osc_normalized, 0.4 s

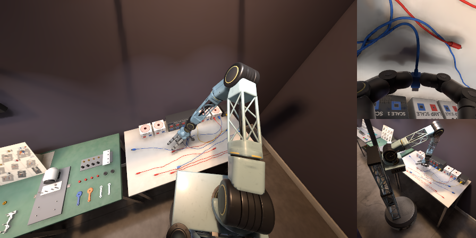R 554 253 967, -5 34 -94, -77 59 25, 9, tips 0 -18 156, 30 126 156, 0 14 159, -30 117 164. Base. Head 6 53. Camera 14 209 1992, 60 6 -80, 10 -100 0

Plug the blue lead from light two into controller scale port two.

[0.330, 0.016, -0.085, -0.057, -0.075, -0.455, 1.00, 0.000, 0.000, 0.000, 0.000, 0.000, 0.000, 0.000, 0.000, 0.000, 0.000, 0.000, 0.000, 0.000, 0.000, 0.000, 0.000, 0.000]
